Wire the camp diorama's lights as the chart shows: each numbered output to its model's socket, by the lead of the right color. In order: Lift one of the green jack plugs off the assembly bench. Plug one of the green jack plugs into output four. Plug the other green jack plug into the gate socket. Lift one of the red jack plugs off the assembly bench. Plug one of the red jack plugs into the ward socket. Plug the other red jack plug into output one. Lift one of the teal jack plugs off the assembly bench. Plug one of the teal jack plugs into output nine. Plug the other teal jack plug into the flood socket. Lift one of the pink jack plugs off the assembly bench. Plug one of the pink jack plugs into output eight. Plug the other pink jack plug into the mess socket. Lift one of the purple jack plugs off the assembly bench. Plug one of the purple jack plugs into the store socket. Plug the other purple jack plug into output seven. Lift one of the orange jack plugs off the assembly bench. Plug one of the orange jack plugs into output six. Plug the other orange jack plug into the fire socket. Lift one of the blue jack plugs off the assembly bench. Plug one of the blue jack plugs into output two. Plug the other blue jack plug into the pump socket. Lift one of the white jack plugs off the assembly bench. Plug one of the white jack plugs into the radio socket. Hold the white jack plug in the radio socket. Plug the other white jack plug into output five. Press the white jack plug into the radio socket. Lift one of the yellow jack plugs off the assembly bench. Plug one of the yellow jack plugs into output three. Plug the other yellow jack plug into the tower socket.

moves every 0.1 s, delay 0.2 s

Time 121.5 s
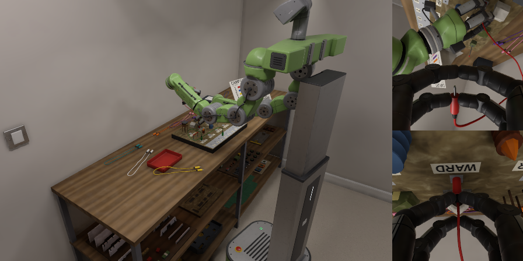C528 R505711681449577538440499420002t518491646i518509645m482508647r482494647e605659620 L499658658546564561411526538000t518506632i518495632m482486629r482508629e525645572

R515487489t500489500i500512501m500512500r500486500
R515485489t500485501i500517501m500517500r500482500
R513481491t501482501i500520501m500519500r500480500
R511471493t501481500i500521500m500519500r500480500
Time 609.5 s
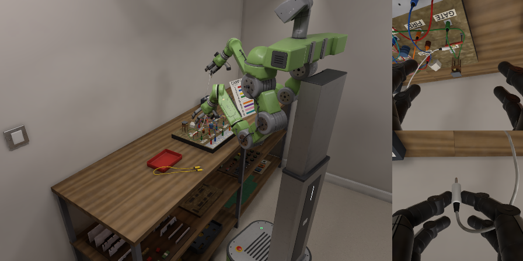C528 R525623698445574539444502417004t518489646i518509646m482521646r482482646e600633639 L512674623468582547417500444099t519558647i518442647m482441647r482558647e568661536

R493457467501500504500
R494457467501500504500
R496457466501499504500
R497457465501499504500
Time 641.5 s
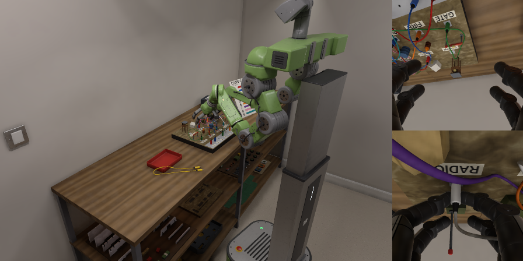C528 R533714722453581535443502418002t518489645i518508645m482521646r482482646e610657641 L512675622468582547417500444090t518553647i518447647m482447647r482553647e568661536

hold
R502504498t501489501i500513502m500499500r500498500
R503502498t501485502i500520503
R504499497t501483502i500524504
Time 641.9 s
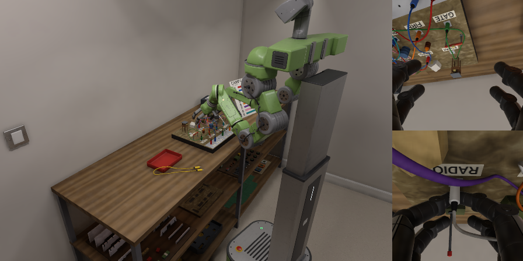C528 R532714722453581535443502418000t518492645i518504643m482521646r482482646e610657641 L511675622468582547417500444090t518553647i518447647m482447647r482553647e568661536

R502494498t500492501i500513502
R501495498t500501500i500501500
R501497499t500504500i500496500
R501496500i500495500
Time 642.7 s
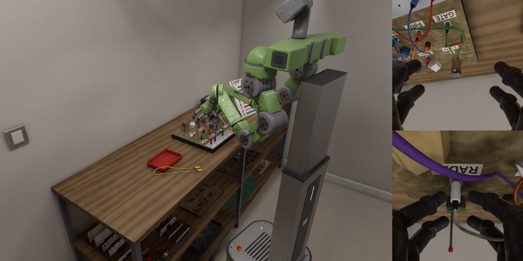C528 R533713722453581534443502418024t519480646i518520647m482520646r482480646e611657640 L511675622468582547417500444090t518553647i518447647m482447647r482553647e568661536

R504493497
R501494498
hold
hold
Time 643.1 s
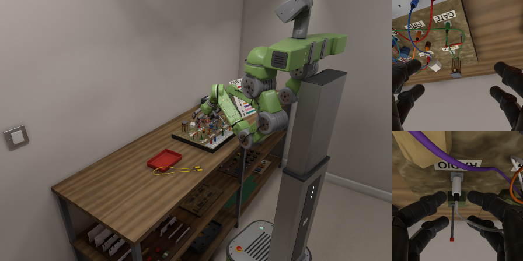C528 R535709721453581535443502418024t519480646i518520647m482520646r482480646e612658639 L512675622468582547417500444090t518553647i518447647m482447647r482553647e569661536

hold
R501500500t500503500i500497500m500498500r500502500
R501501500t500505500i500495500m500496500r500504500
R501501500i500495500m500496500
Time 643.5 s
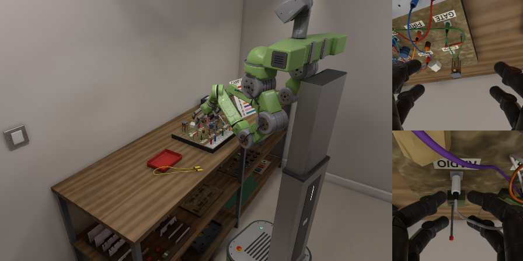C528 R534709721453581534443502418024t519480646i518520647m482520646r482480646e612657639 L511675622468582547417500444090t518553647i518447647m482447647r482553647e568661536

Rt500505500i500495500m500496500r500504500
Rt500505500i500495500m500496500r500504500
Rt500505500i500495500m500496500r500504500
Rt500505500i500494500m500496500r500504500
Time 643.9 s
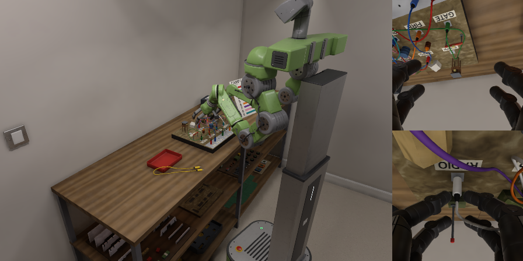C528 R534710722453581534443502418012t519486646i518514647m482516646r482484646e612657640 L511675622468582547417500444090t518553647i518447647m482447647r482553647e568661536

Rt499500500i500494500m500496500r500504500
Rt500499500i500499499m500496500r500504500
Ri500500499m500495500r500504500
Rm500495500r500504500
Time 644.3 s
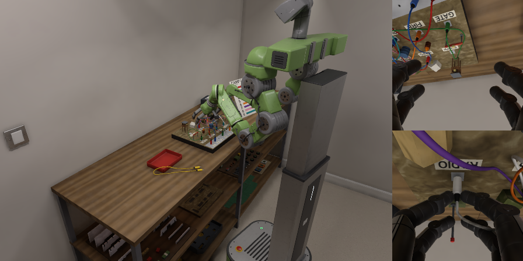C528 R534710722453581534443502418006t518488647i518511648m482511646r482489646e612657640 L511675622468582547417500444090t518553647i518447647m482447647r482553647e568661536

Rm500495500r500505500
Rm500495500r500505500
Rm500495500r500505500
Rm500494500r500506500
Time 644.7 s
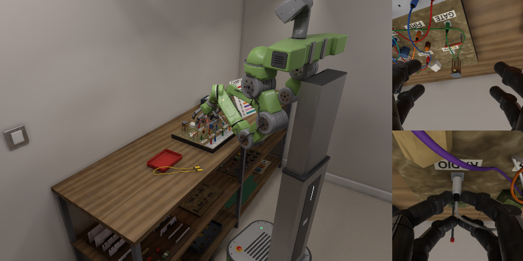C528 R534710722453581534443502418008t519488647i518511647m482507647r482493647e612657640 L511675622468582547417500444090t518553647i518447647m482447647r482553647e568661536

R500501499t500502499i500498499m500496498r500504498
R500502499t500506498i500492497m500491495r500509495
R501503499t500507498i500491497m500489495r500510495
R501505499t500507498i500490497m500489495r500511495
R501506499m500489495
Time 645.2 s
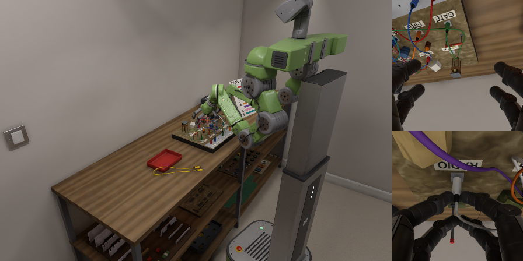C528 R534710722453581535443502418005t519489646i518510646m482506647r482494647e611657640 L512675622468582547417500444090t518553647i518447647m482447647r482553647e568661536

R501508498
hold
hold
hold
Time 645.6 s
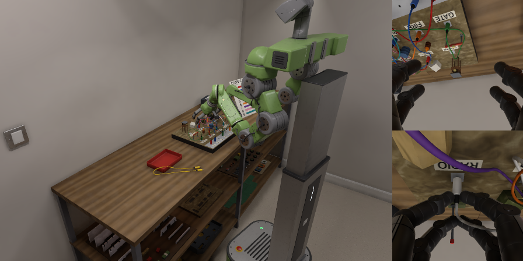C528 R534710722453581535443503418005t518489647i518510647m482505647r482494647e611657640 L512675622468582547417500444090t518553647i518447647m482447647r482553647e568661536

R501505499
hold
R501505499
R500505499
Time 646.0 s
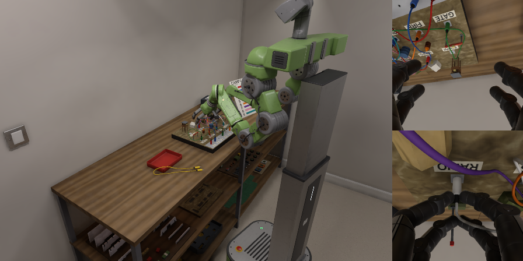C528 R534711722453581535443502418005t518489647i518510647m482505647r482494647e611657640 L511675622468582547417500444090t518553647i518447647m482447647r482553647e568661536

R500506499
R500507499
R501507499
hold
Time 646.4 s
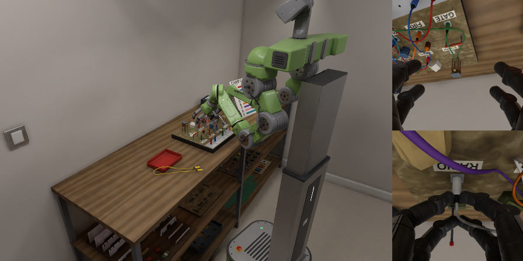C528 R534711722453581535443503418005t518489647i518510647m482505647r482494647e611657640 L512675622468582547417500444090t518553647i518447647m482447647r482553647e568661536

hold
R501505499t500505498i500492497m500491496r500509496
R501503498t500500499i500499499m500500498r500501498
R501501498t500495500i500505500m500509499r500491499
R501500499t500493500i500508500m500512499r500488499
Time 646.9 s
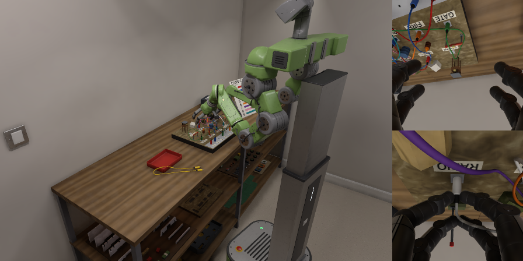C528 R534711722453581535444503418005t518489647i518510647m482505647r482494647e611657640 L512675622468582547417500444090t518553647i518447647m482447647r482553647e568661536

R501499499t500493500i500508500m500511500
Rt500496500
Rt500499500i500502500
hold
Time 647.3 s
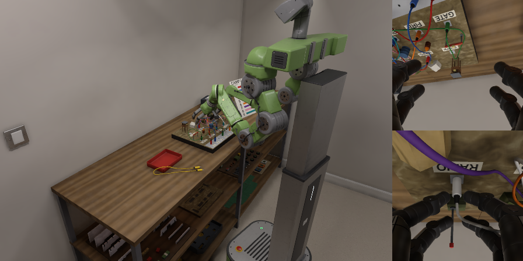C528 R534711722453581534443502418018t518483646i518516646m482515646r482484646e611657640 L511675622468582547417500444090t518553647i518447647m482447647r482553647e568661536

Rt500501500
hold
R501498499t500497500i500503500m500504500r500497500
R503495497t500491500i500509500m500509500r500491500
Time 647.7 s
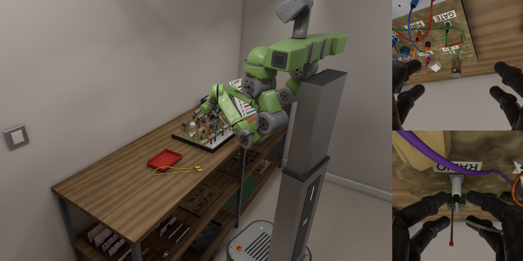C528 R534711722453581534443502418020t518482646i518518646m482518647r482482646e611657640 L512675622468582547417500444090t518553647i518447647m482447647r482553647e568661536

R506491495t500491500i500509500m500510500r500491500
R509488493m500507500
R512487490t500497500
R513485490
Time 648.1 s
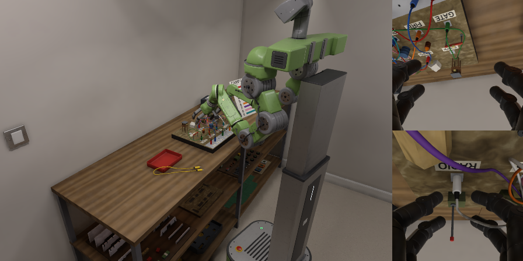C528 R536709720453581535443502418036t518474646i518526646m482526647r482474646e612658639 L511675622468582547417500444090t518553647i518447647m482447647r482553647e568661536

R513483490
R512475491
R510466493
R508458494
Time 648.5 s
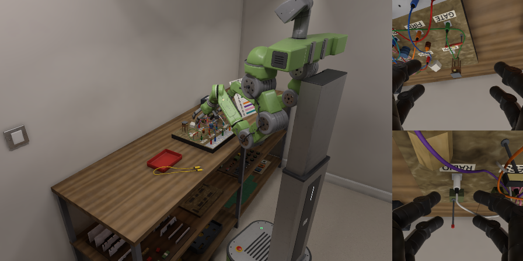C528 R541702716453581535443502418040t518472647i518528646m482528647r482472646e616660634 L512675622468582547417500444090t518553647i518447647m482447647r482553647e568661536

R508458494
R505473496
R502490498
hold
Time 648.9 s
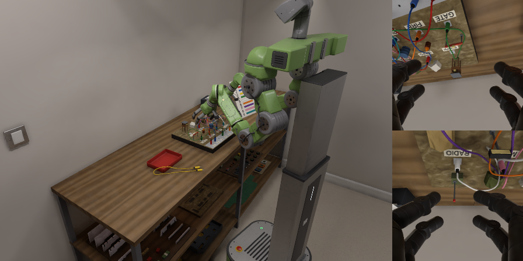C528 R544685714453581535443503418040t518472647i518528646m482528647r482472646e618657633 L511675622468582547417500444090t518553647i518447647m482447647r482553647e568661536

hold
hold
hold
R504496479501499501500
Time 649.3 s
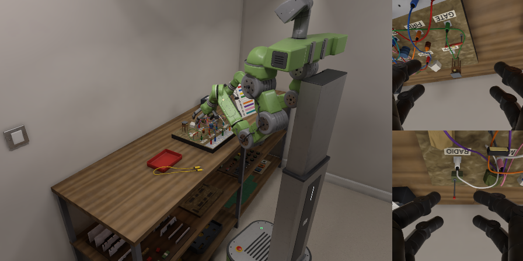C528 R544685714453581534443502418040t518472647i518528646m482528647r482472646e618657633 L511675622468582547417500444090t518553647i518447647m482447647r482553647e568661536

R508494459502498501500
R509492450501499500500
R507490451499500499500
R506491452497502499500
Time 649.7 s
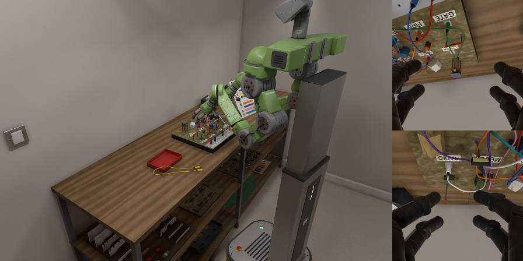C528 R547683703452580535445503417040t518472647i518528646m482528647r482472646e621659627 L511675623468582547417500444090t518553647i518447647m482447647r482553647e568661536

R506491453497503499500
R508491453497503499500
R510490453498502499500
R513488454499501500500
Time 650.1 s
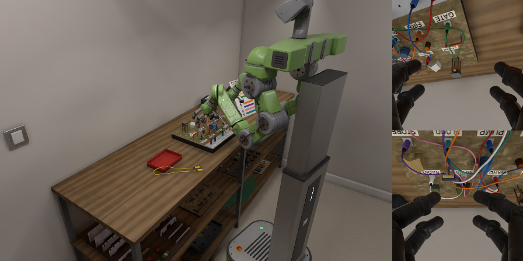C528 R549679683454582535442502419040t518472647i518528646m482528647r482472646e628661615 L511675622468582547417500444090t518553647i518447647m482447647r482553647e568661536

R514488458499500501500
R510493473499499501500
R504498490
hold
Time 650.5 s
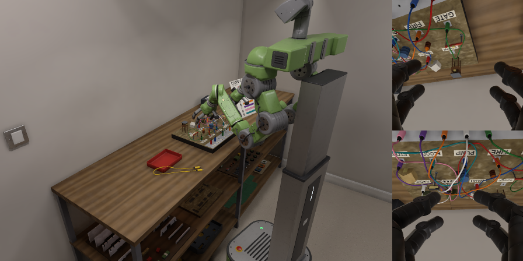C528 R555674665454582535441501420040t518472647i518528646m482528647r482472646e637661605 L512675622468582547417500444090t518553647i518447647m482447647r482553647e568661536

R500500501500500500500
R500500500
hold
hold
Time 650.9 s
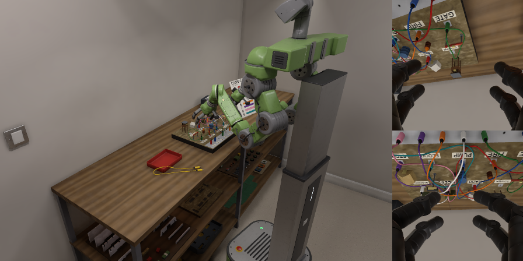C528 R555674664454582534441501419040t518472647i518528646m482528647r482472646e638661604 L511675622468582547417500444090t518553647i518447647m482447647r482553647e568661536

hold
hold
R501500499
hold
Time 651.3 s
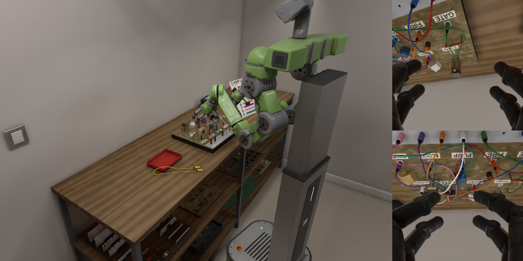C528 R555674664454582534441501419040t518472647i518528646m482528647r482472646e638661604 L512675622468582547417500444090t518553647i518447647m482447647r482553647e568661536

hold
hold
B500499502
B498496512
B495490529
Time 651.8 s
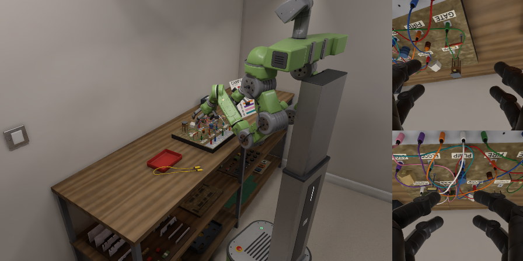C528 R555675664454582534441501419040t518472647i518528646m482528647r482472646e639661604 L511675622468582547417500444090t518553647i518447647m482447647r482553647e568661536

B492485545
B490482553
B490482552
B492485542
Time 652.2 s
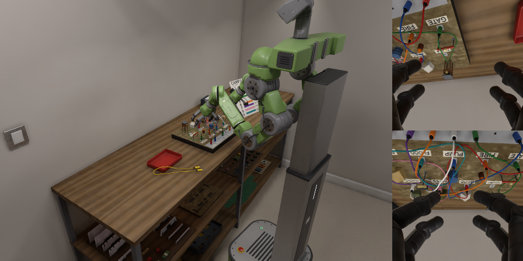C528 R550675660451582531447501415040t518472647i518528646m482528647r482472646e639661606 L510675615465582545422501438090t518553647i518447647m482447647r482553647e574661533

B496492524
hold
R496501499
hold
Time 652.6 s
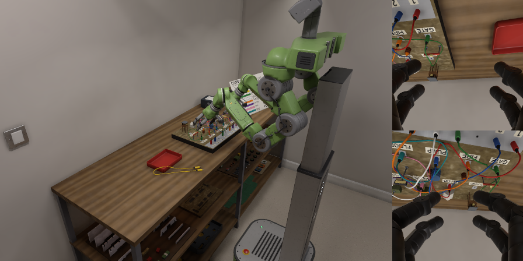C528 R546674653448582524458500409040t518472647i518528646m482528647r482472646e639661610 L512674603459582540430500429090t518553647i518447647m482447647r482553647e583661530

hold
hold
hold
hold
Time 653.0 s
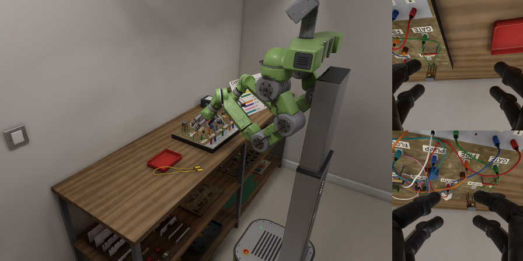C528 R544675653448582525458501409040t518472647i518528646m482528647r482472646e638661610 L509675603460582540430501429090t518553647i518447647m482447647r482553647e583661530

hold
hold
hold
Lt500502500i500499500m500498500r500502500
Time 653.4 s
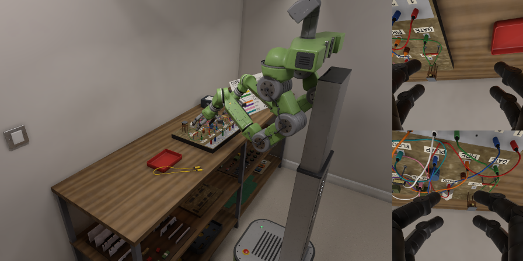C528 R545675653448582524458500409040t518472647i518528646m482528647r482472646e639661610 L511675603459582540430500429090t518553647i518447647m482447647r482553647e583661530

Lt500507501i500493501m500493501r500507501
Lt500513501i500486501m500486501r500515501
Lt500517500i500482500m500482500r500518500
Li500486499m500486499r500514499
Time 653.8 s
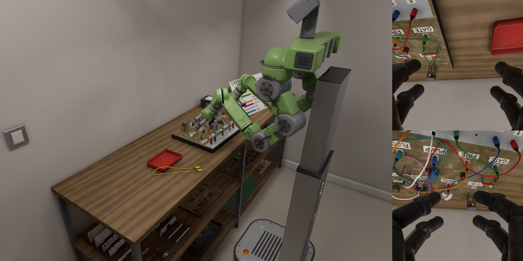C528 R545675653448582525458501409040t518472647i518528646m482528647r482472646e639661610 L510675603460582540430500429094t518555647i518445647m482445647r482555647e583661530

Lt500507499
Lt500505499
Lt500502500
Lt501500500r500499500
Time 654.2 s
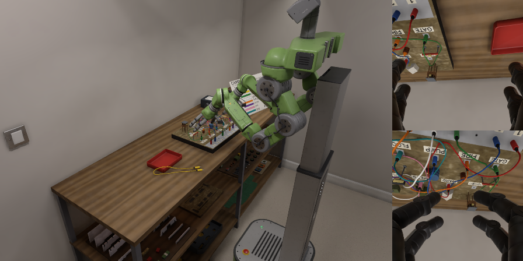C528 R545675653448582524458501409040t518472647i518528646m482528647r482472646e638661610 L510675603460582540430500429126t518572647i518427647m482427647r482573647e583661530

L497506494499496496500t500489500i500506500m500506500r500494500
L490516485498491489500t500488500i500512500m500512500r500488500
L486523480498487485500t500489500i500512500r500488500
L486525480497485484500t500492500i500511500m500510500r500489500
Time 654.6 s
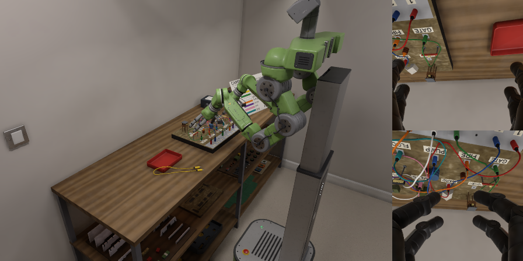C528 R545675653448582524458501409040t518472647i518528646m482528647r482472646e638661610 L510676602461583539432501427126t518572647i518427647m482427647r482572647e583660530

L487523481496485485500t500494500i500511500m500510500r500489500
L487522481496485485500t500495500i500511500m500511500r500489500
L488520481496485485500t500495500i500511500m500510500r500489500
L490518482496485486500t500494500i500511499m500510500r500489498
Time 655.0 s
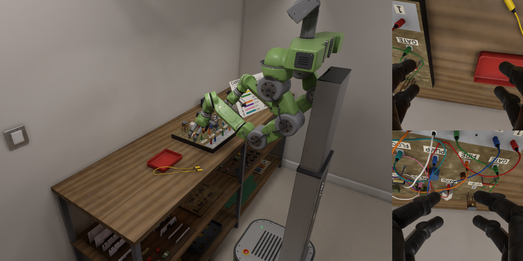C528 R545675653448582525458501409040t518472647i518528646m482528647r482472646e639661610 L504687594474592528450512414100t518558647i518442647m482442647r482557647e578658533

L491517483496485486500t500493500i500511494m500511496r500489494
L491517482495485486500t500492500i500511491m500511492r500490491
L492515481495485486500t500492498i500505493m500505495r500495493
L493514480495485486500t500491494i500503495m500504493r500498495
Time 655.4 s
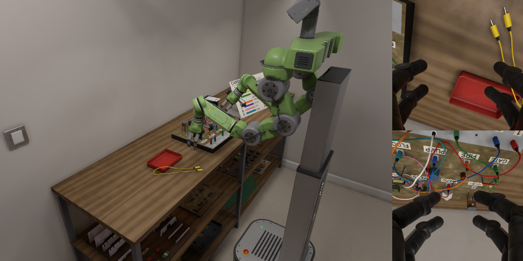C528 R545675653448582525458501409040t518472647i518528646m482528647r482472646e639661610 L499695586490598519473516405079t518551647i518456645m482455646r482543645e570655537

L495514478494485486500t500491491m500502496
L496514476494485485500t500497499i500504498m500506496r500496498
L497514473495485485500t500497504i500508498m500508497r500492498
L499514471496486486500t500499498i500499500m500499500r500500501
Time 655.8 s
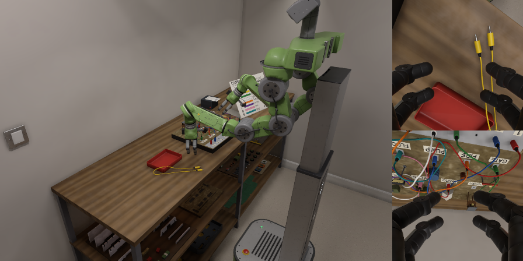C528 R545675653448582525458501409040t518472647i518528646m482528647r482472646e639661610 L496702577508599511499511401060t518540642i518463638m482463638r482537637e561651539

L502514469497486485500t500497497i500501500m500501500r500499500
L505513467498486485500t500500494i500495501m500495501r500505501
L505509475499489489500t500500497
L503504489500495495500
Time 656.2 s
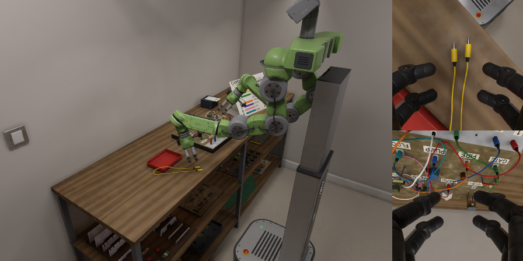C528 R545675653448582524458501409040t518472647i518528646m482528647r482472646e639661610 L496709565529595510522503403055t518537640i518466637m482466637r482534637e553647537

hold
hold
hold
hold
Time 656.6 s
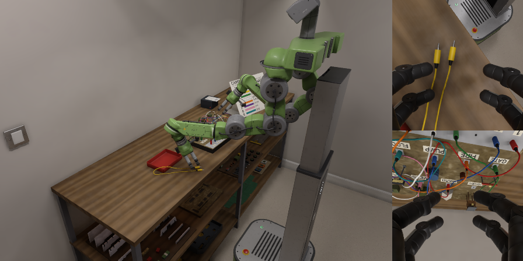C528 R545675652448582525458501409040t518472647i518528646m482528647r482472646e639661610 L498711558538592513532500405057t518537638i518463637m482463637r482537637e550645535

hold
L502500500
hold
hold
